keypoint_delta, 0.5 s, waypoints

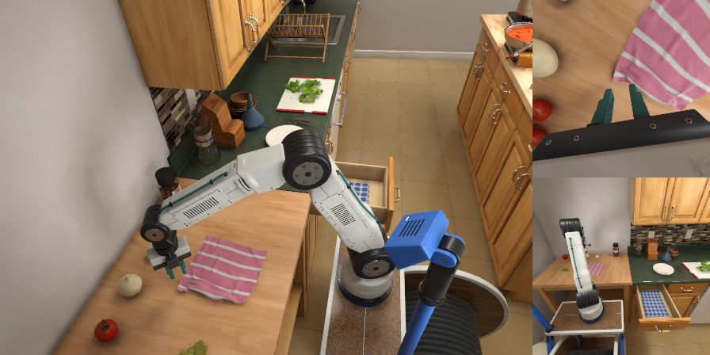R -349 913 617, 0 100 -1, 90 1 43, 27. Camera 1924, -5 66 75, 100 8 0

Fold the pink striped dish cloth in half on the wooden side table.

R487521490510501503508497508
